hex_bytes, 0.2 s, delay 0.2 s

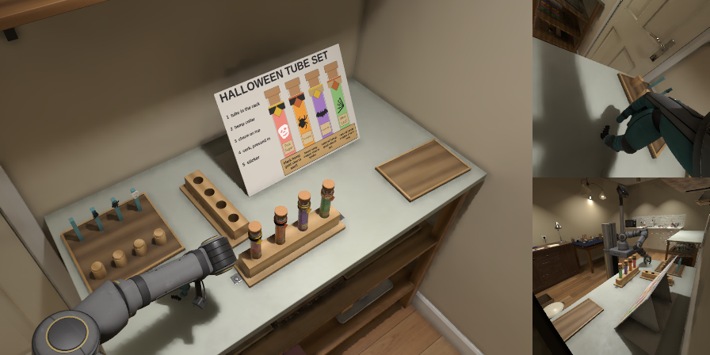R -211 932 497, -5 100 2, -96 -5 29, 16, tips 13 19 104, 13 59 105, 6 37 62. Base. Camera 960, 0 74 67, 100 0 0

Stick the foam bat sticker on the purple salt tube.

8008008008008008004DD7FE76C7E57FE8827E0800800800800800800
